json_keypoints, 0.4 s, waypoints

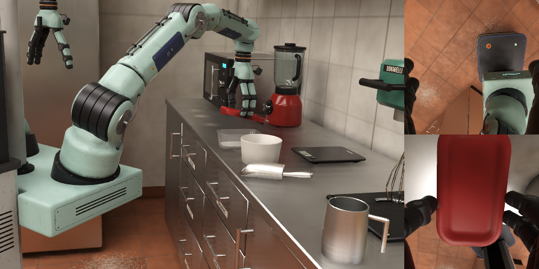R 743 -258 145, -1 2 -100, -57 -82 -1, 91, tips 0 -58 176, 15 55 178, -15 55 178. L 342 295 299, 0 0 -100, 0 -100 0, 152, tips 0 92 177, 15 -91 178, -15 -91 178. Camera -732 -995 447, 83 50 -24, 53 -85 4
{"right": {"points": [744.8, -260.4, 265.4, 775.1, -212.9, 145.8, 711.3, -303.8, 145.1], "thumb": [0.0, -58.3, 176.5], "index": [15.2, 55.1, 178.1], "middle": [-15.2, 55.3, 177.9]}, "left": {"points": [342.0, 294.9, 418.9, 342.0, 208.7, 298.9, 342.0, 381.0, 298.9], "thumb": [0.0, 92.0, 176.6], "index": [15.2, -90.6, 178.0], "middle": [-15.2, -90.6, 178.0]}}

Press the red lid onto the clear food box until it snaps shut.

{"right": {"points": [737.4, -273.9, 247.7, 767.0, -235.5, 127.9, 698.9, -303.6, 127.9], "thumb": [0.0, -33.5, 174.1], "index": [15.2, 35.6, 176.2], "middle": [-15.2, 32.4, 175.9]}, "left": {"points": [341.5, 295.0, 419.0, 341.6, 208.9, 299.0, 341.5, 381.2, 299.1]}}
